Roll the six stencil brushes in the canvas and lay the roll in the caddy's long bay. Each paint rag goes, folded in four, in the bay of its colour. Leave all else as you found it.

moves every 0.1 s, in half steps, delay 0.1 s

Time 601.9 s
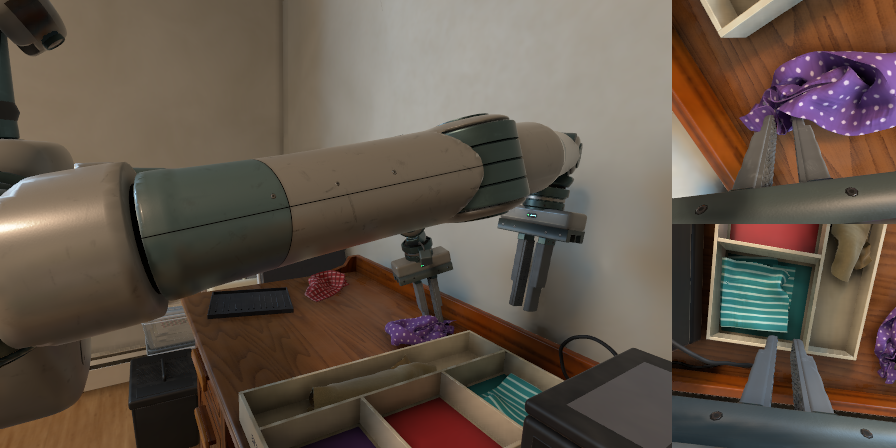C510 R583564412488599493452500588017e534501353 L560598470527596509405528484024e458518478

L496498498500500500490
L496498500500500500495
L496498500500500500494
L497498501500500500494
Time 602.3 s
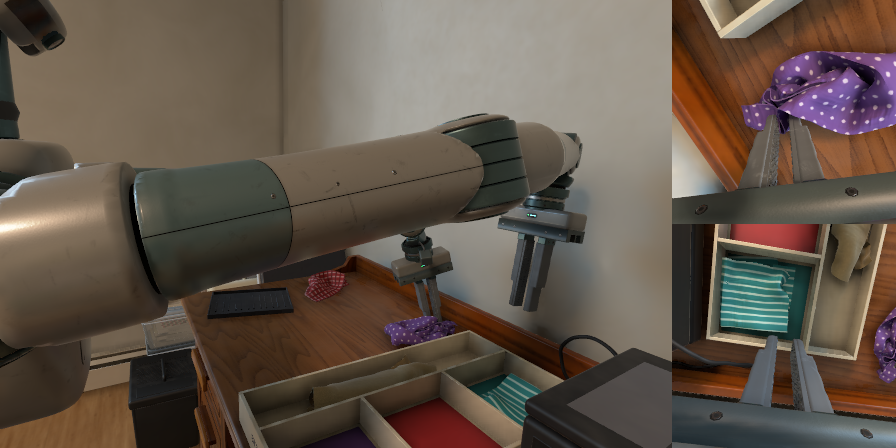C510 R583564412487599493452500588017e534501353 L560598470527596509405528484013e458518477

L498498499500500500494
hold
hold
hold
L498498499500500500495
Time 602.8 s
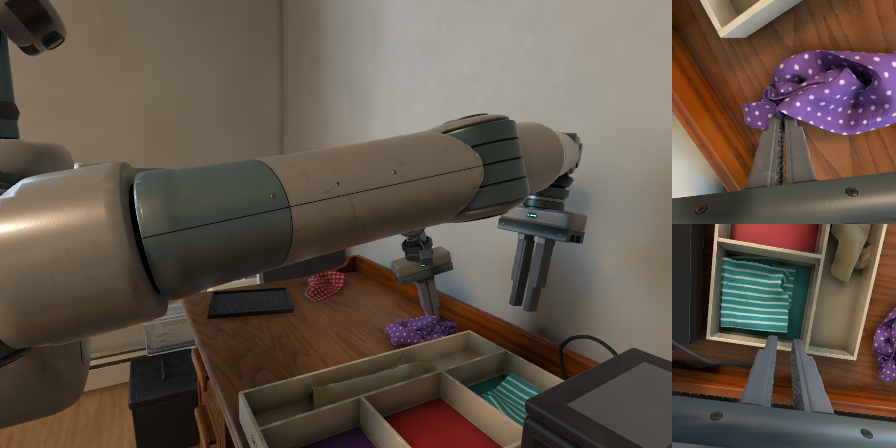C510 R583564412487599493452500588017e534501353 L560598470527596509405528484004e458518477

hold
hold
L496498500
hold
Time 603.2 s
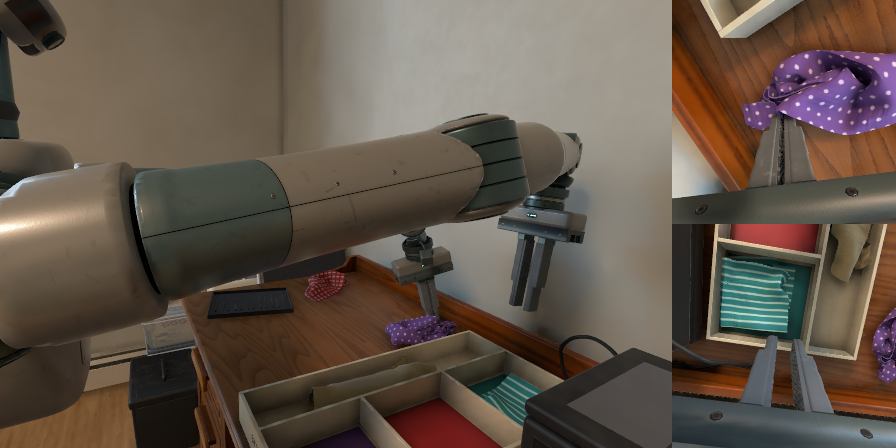C510 R583564412487599493452500588017e534501353 L560598470527596509405528484002e458518477

hold
hold
R490494497504496497533 L496486498
R481490494507490495500 L494472499
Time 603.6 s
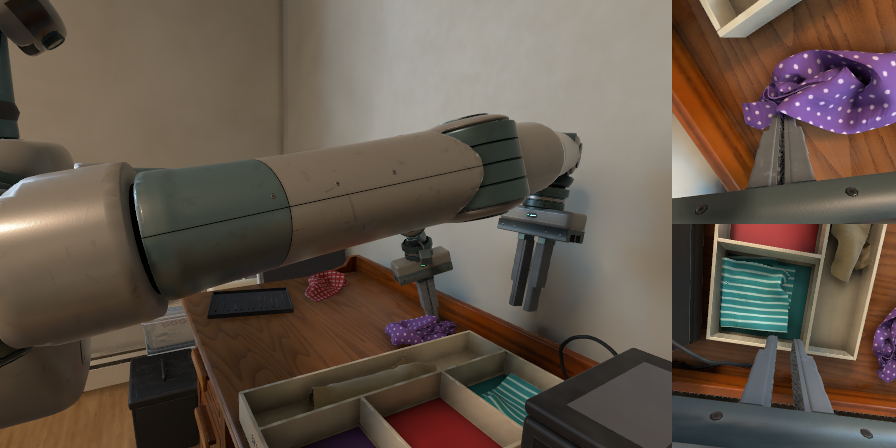C510 R582564412488599493451500587025e534501352 L560598470527596509405528484002e458517478

R469484490513482493500 L490450501
R458480489516474491500e523472412 L485436503e489464508
R451482489519470490500 L480424503498498499500e483456514
R446484491521466491500 L475420504e482456515
